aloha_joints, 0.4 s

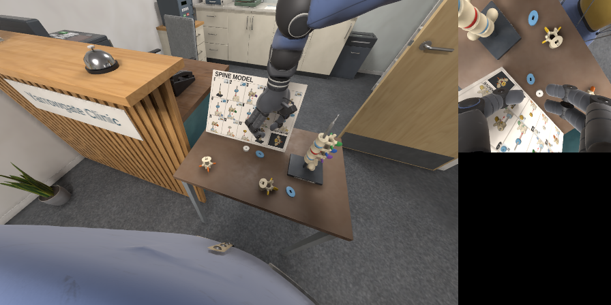R joints 130 11 -114 120 -58 26 57, 570 88 174, 0 0 -100, -79 62 0, 35, tips 0 -29 159, 15 28 160, -15 28 160. Torso joints 525. Base. Camera 124 30 575, 57 27 -78, 43 -90 0
[2.261, 0.186, -1.983, 2.089, -1.006, 0.457, 0.989, 0.23, 0.000, -0.029, 0.159, 0.015, 0.028, 0.160, -0.015, 0.028, 0.160, 0.525, 0.000, 0.000, 0.000]

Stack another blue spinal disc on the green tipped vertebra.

[2.184, 0.159, -2.028, 2.082, -0.982, 0.361, 1.038, 0.23, 0.000, -0.029, 0.159, 0.015, 0.028, 0.160, -0.015, 0.028, 0.160, 0.525, 0.000, 0.000, 0.000]
